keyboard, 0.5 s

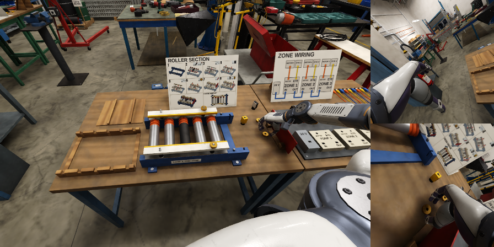R 420 620 537, 7 100 0, -58 4 82, 39, tips 15 20 124, 24 74 125, 6 74 125, -10 41 66, -21 39 60. L -530 170 88, -19 91 38, 41 42 -81, 96, tips 15 12 123, 21 -106 124, 4 -106 125, -13 -107 122, -28 -104 102. Base. Camera 654, 0 72 69, 100 0 0

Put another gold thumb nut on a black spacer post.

R> d1 f15 s3 x1 thumb 0 -1 1 middle 0 -1 0
